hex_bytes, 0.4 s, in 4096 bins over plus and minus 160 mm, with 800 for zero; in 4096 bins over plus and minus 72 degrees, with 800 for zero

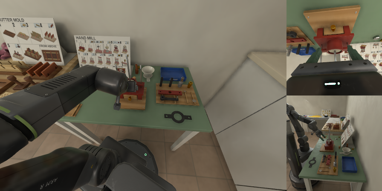R -85 379 366, 5 77 63, -100 0 7, 88. Base. Head -61 50. Camera 525, 0 77 64, 100 0 0

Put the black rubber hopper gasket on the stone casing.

7F98057E7800800800323800800800800800
